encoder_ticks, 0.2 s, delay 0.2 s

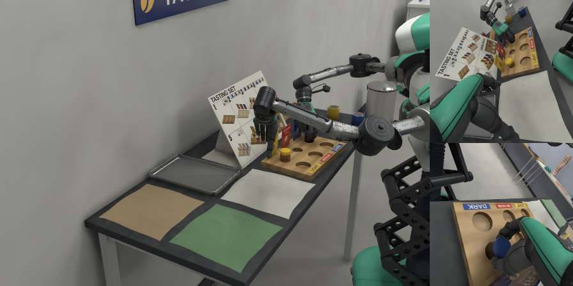R joints 86 55 -83 100 116 -70 -68, 457 -139 871, 1 0 -100, -26 97 0, 33, tips 14 22 124, 24 69 125, 6 69 125, -10 43 56, -22 42 51. L joints 91 39 -48 48 98 -107 -76, 595 307 1022, 0 0 -100, 0 100 0, 96, tips 15 12 123, 21 -106 124, 4 -106 125, -13 -107 122, -28 -104 102. Torso joints 210. Base. Camera 523 1688 1676, 16 -89 -42, -99 -17 -3
3026,2678,1107,3186,3363,1246,1279,33,14,22,124,24,69,125,6,69,125,-10,43,56,-22,42,51,3086,2494,1501,2594,3164,835,1180,96,15,12,123,21,-106,124,4,-106,125,-13,-107,122,-28,-104,102,210,0,0,2048

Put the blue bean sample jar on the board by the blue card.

3026,2678,1106,3186,3362,1246,1279,44,14,13,124,24,78,125,6,77,125,-10,42,56,-21,41,51,3086,2494,1501,2594,3164,835,1180,96,15,12,123,21,-106,124,4,-106,125,-13,-107,122,-28,-104,102,210,0,0,2048
